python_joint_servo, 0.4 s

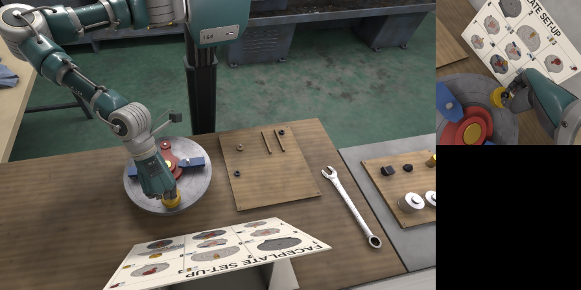R joints 109 70 -124 113 65 -41 41, 532 -258 113, -1 1 -100, 97 24 0, 5, tips 15 34 124, 16 61 125, 7 45 62, -10 43 56, -22 42 51. Torso joints 747. Base. Camera 840 -230 734, -55 19 -82, 30 95 2
arm.servo_j([1.900, 1.219, -2.170, 1.964, 1.142, -0.718, 0.715])
arm.gripper.move(0.005)
arm.move_thumb(0.015, 0.034, 0.124)
arm.move_index(0.016, 0.061, 0.125)
arm.move_middle(0.007, 0.045, 0.062)
arm.move_ring(-0.010, 0.043, 0.056)
arm.move_little(-0.022, 0.042, 0.051)
torso.move(0.747)
base.move(0.000, 0.000, 0.000)

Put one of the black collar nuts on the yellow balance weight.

arm.servo_j([1.804, 1.072, -2.073, 2.035, 0.857, -1.221, 1.635])
arm.gripper.move(0.000)
arm.move_thumb(0.017, 0.041, 0.121)
arm.move_index(0.017, 0.052, 0.121)
arm.move_middle(0.007, 0.045, 0.063)
arm.move_ring(-0.010, 0.043, 0.055)
arm.move_little(-0.022, 0.041, 0.051)
